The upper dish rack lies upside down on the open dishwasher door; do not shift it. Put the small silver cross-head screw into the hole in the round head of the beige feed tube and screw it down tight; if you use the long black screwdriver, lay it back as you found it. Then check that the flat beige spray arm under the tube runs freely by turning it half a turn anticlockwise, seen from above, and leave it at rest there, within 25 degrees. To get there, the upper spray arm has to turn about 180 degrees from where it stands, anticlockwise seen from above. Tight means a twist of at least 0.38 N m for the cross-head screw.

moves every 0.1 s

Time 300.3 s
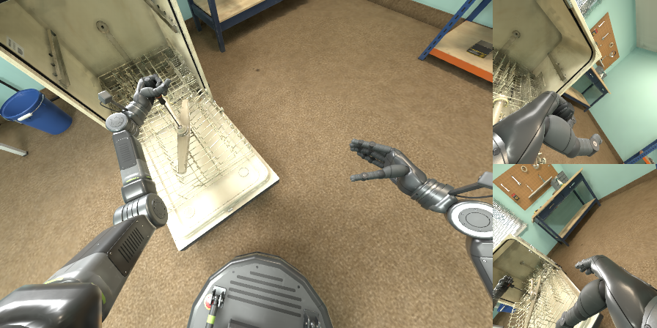C565 R561605297407524527531515594096t515488623i521606624m504606625r487607622l472604602e607598182 L418593377583505555555509417011t542493620i519468580m505466580r491470583l480467583e420603261

L488497511500458499500e538522481
L488495509501462499500
L488494508502464500500
L485495508501461500500
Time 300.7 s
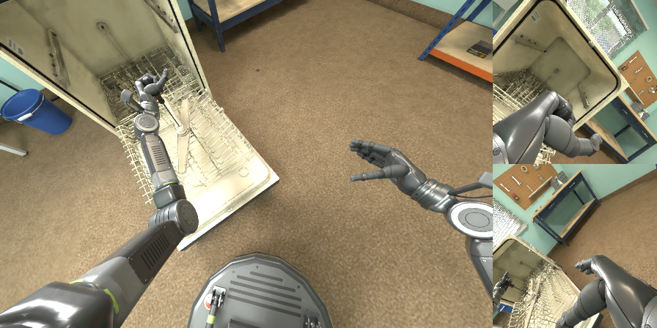C565 R561605297407524527531515594096t515488623i521606624m504606625r487607622l472604602e607598182 L410591382543503590590509457011t542493620i519468580m505466580r491470583l480467583e439608258

L483497506500458500500
L485500504500456499500
L488502502499456499500e549444537
L490501501499459499500e517457531
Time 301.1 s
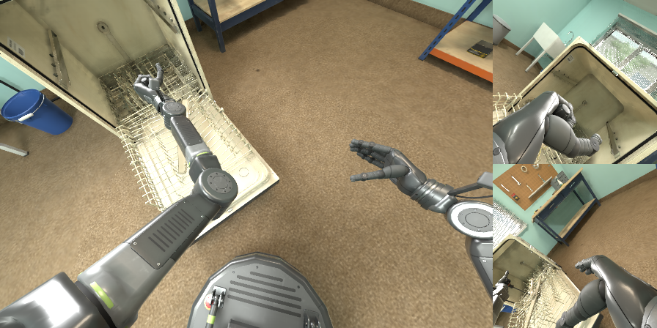C565 R561605297407524527531515594096t515488623i521606624m504606625r487607622l472604602e606598182 L401591384484502599598509515011t542493620i519468580m505466580r491470583l480467583e469591271

L488502498498463499500e492472527
L488500497499467499500e475478527
L490500496499473499500e467481525
L494499497499485499500e476487516
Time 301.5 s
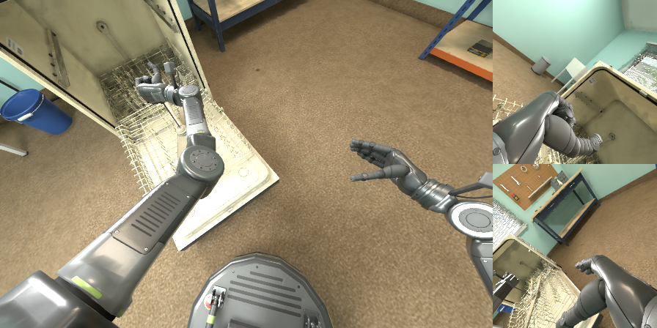C565 R561605296407524527531515594096t515488623i521606624m504606625r487607622l472604602e607598182 L395591381445503583583509555011t542493620i519468580m505466580r491470583l480467583e463581281

hold
hold
L500499500500500500500
hold
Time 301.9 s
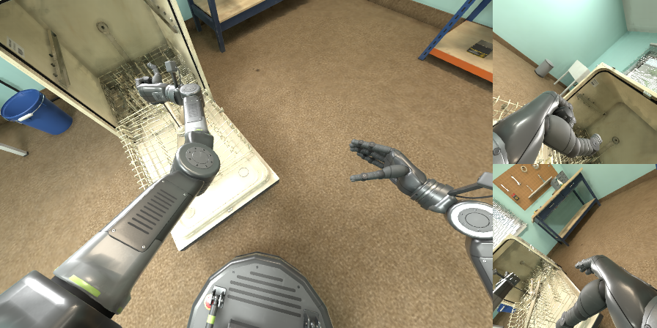C565 R561605297407524527531515594096t515488623i521606624m504606625r487607622l472604602e606598182 L395591381444503583583509556011t542493620i519468580m505466580r491470583l480467583e461580282

hold
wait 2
Li500499495m500501492r500502491l503503492
Lr501503489l504504491
Li500499495m500500493r500503490l504504491
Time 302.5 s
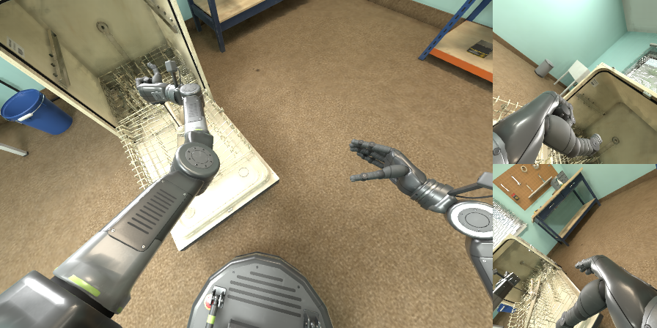C565 R561605297407524527531515594096t515488623i521606624m504606625r487607622l472604602e606598182 L395591382444503583583509556011t542493620i519467575m505467573r492472573l481471575e460580282

Li500498496m500498495r500500493l503502492
Li500498496l502500494
Li500498496m500497496r499498496l502499495
Li501498496m500497496r499497497l501499496
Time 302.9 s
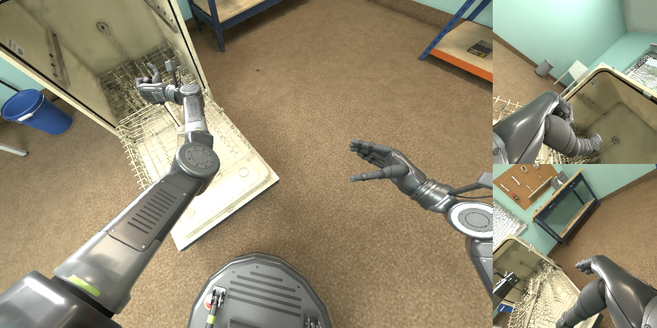C565 R561605297407524527531515594096t515488623i521606624m504606625r487607622l472604602e606598182 L395591382444503583583509556013t542493620i519464570m505465569r492471567l482471568e460580282

Li501498497m500498496r499497497l501499496
Li501497497m500498495r499497497l501498496
Li500497497r499497497l501498496
Li500497497m500498495r499497497l501498496
